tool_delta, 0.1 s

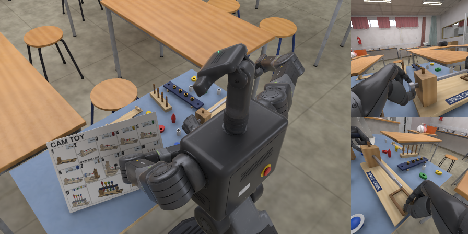R 316 1108 1224, -12 90 -42, -96 0 27, 0, tips 17 39 124, 16 54 125, 7 44 74, -10 40 66, -21 39 60. L 93 1063 1000, 19 70 69, 62 46 -64, 9, tips 15 -30 124, 15 -65 125, 6 -45 63, -10 -43 56, -22 -42 51. Base. Camera 1878, 0 72 70, 100 0 0

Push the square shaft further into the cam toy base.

R500500505500500500500t496498501i500501500m500500500r500500500l500500499 L508501507511501508491t504477492i504524491m500501501r500500500l501501501 B500500500
